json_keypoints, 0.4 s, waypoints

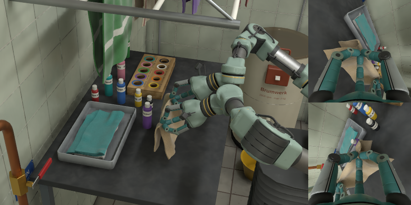R 604 -44 143, 82 0 -58, -58 -1 -82, 5, tips 0 -13 144, 8 4 142, -9 4 142. L 603 115 148, 82 0 -57, 57 1 82, 3, tips 0 12 144, 8 -3 142, -8 -3 142. Base. Camera 399 1229 1027, 18 -80 -57, -97 -23 3
{"right": {"points": [505.9, -44.2, 212.4, 611.0, -43.9, 153.2, 596.7, -44.1, 132.9], "thumb": [0.0, -12.7, 144.0], "index": [8.1, 3.8, 141.9], "middle": [-8.8, 3.6, 142.4]}, "left": {"points": [504.4, 115.4, 216.1, 609.5, 115.4, 157.1, 596.6, 115.3, 138.4], "thumb": [0.0, 11.6, 143.9], "index": [7.9, -2.5, 142.3], "middle": [-7.6, -2.8, 142.5]}, "base": [0.0, 0.0, 0.000]}

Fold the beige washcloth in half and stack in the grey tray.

{"right": {"points": [506.4, -45.7, 212.3, 615.4, -45.0, 158.4, 592.5, -45.4, 126.4], "thumb": [0.0, 11.4, 128.1], "index": [-18.0, -10.4, 120.3], "middle": [18.3, -10.7, 119.6]}, "left": {"points": [505.3, 114.7, 216.8, 615.6, 115.0, 165.0, 591.3, 114.9, 130.5], "thumb": [0.0, -11.6, 128.6], "index": [-19.8, 11.5, 118.7], "middle": [19.9, 11.6, 118.8]}, "base": [0.8, 75.5, 0.006]}
